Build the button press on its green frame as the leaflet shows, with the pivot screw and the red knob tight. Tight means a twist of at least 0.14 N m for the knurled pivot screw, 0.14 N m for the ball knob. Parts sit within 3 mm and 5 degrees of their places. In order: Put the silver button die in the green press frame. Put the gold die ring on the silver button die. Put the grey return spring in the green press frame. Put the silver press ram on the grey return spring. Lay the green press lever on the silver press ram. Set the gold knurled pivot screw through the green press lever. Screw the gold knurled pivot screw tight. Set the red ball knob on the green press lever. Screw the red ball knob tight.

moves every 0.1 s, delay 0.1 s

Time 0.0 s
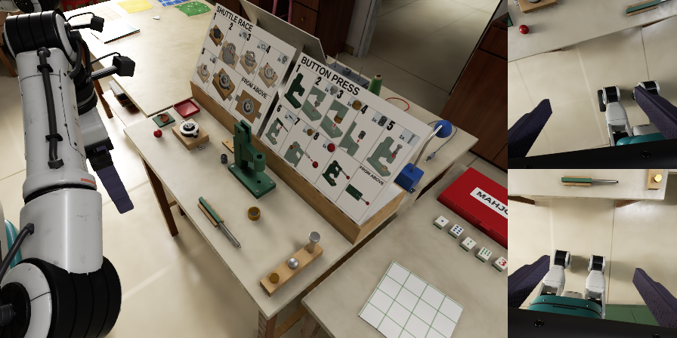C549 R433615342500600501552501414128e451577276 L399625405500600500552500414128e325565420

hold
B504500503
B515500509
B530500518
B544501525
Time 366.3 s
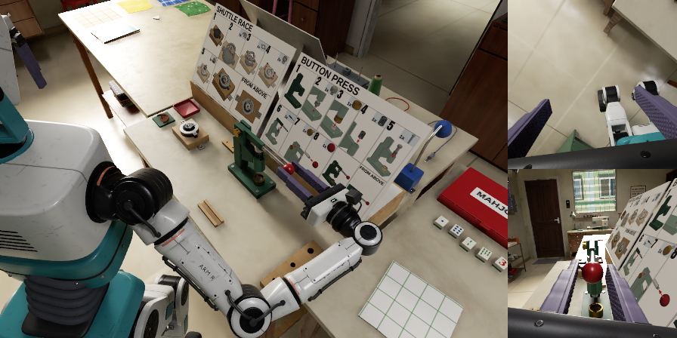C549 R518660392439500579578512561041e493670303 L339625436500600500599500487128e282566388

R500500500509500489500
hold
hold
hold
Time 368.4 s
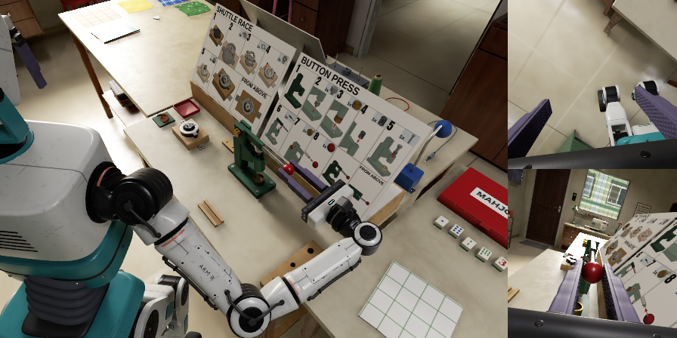C549 R518660392439500579578488561030e493671304 L339625436500600500599500487128e282566388

R500500500482500523500
R500500500478500529500
R500500500476500531500
R500500500476500532500
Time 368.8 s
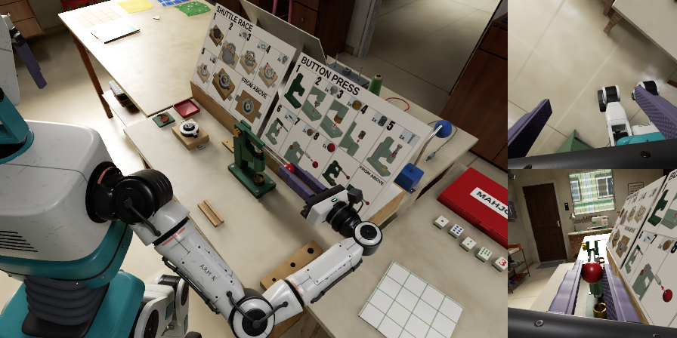C549 R518660392439499579574534558030e494666300 L339625436500600500599500487128e282566388

R500500500476500532500
R500500500476500532500
R500500500476500532500
R499500500476500532500e504488495
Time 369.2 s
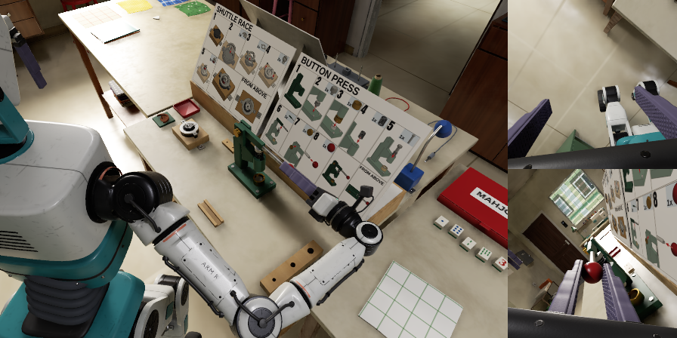C549 R518660392439499580545582535030e497658296 L339625436500600500599500487128e282566388

R499500500475500532500e501498500
R500500500475500533500e501499501
R500500500476500533500e501499500
R500500500476500532500e501499500
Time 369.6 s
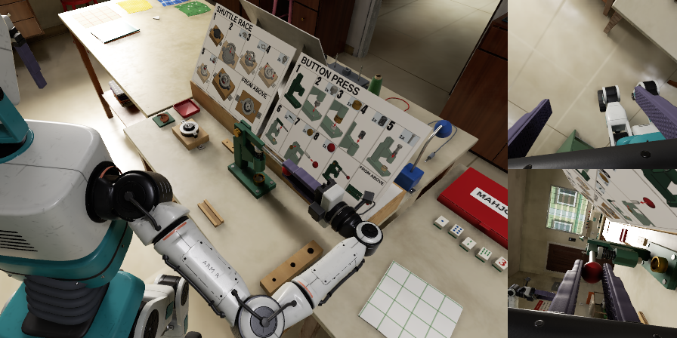C549 R518660392440499580498600499030e497655295 L339625436500600500599500487128e282565388

R500499500476500532500e500501501
R500499500476500532500e500500500
R500500500476500533500e500501500
R500500500476500533500e499503501
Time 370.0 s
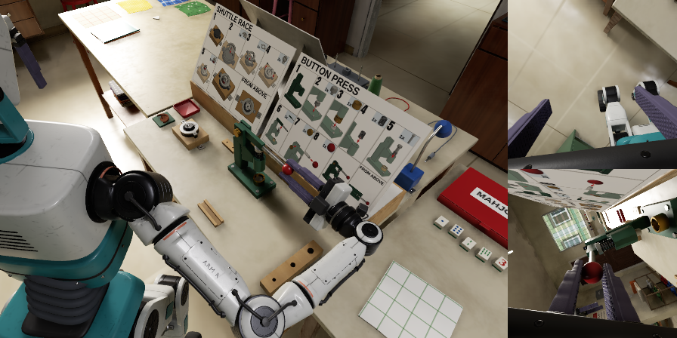C549 R518660392440500580453581465030e498655295 L339625436500600500599500487128e282566388

R500500500476500532500e500500500
R500499500476500532500e500499500
R500499500476500533500e500499500
R500500500476500533500e500500500
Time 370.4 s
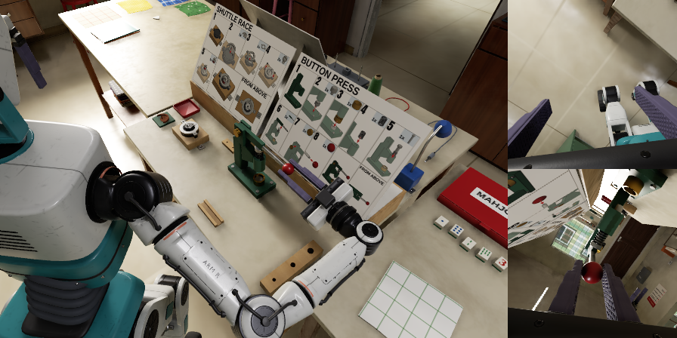C549 R518660392440500580424531443030e498655295 L339625436500600500599500487128e282566388

R500500500476500532500e499502500
R500499500476500532500e499501500
R500499500476500532500e500498499
R500500500477500531500e500499499
